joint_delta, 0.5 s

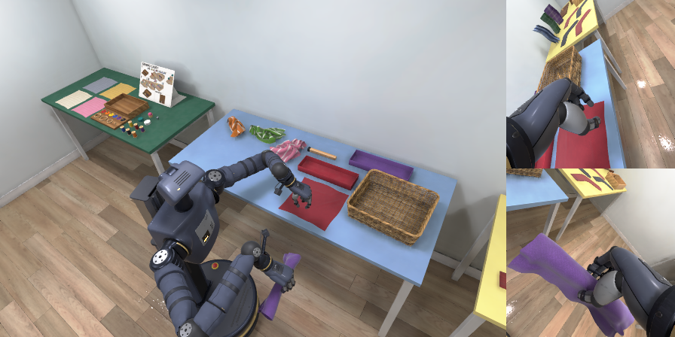R joints 105 44 -85 119 71 -88 74, 508 -132 203, 1 0 -100, 100 0 1, 28, tips 17 16 125, 21 60 127, 4 58 127, -12 55 122, -28 51 109. L joints 73 57 -45 122 65 -100 52, 496 248 203, 0 0 -100, -100 0 0, 12, tips 15 -28 124, 15 -66 125, 7 -43 74, -10 -40 66, -21 -39 59. Torso joints 581. Base. Camera 683 -661 1336, -30 66 -69, 94 32 -10

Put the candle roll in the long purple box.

R501500501500502499500485t499520497i500489497m500494497r500497499l500499500 L500500500501501499500500t500500500i500500500m500500500r500500500l500500500 B633500500
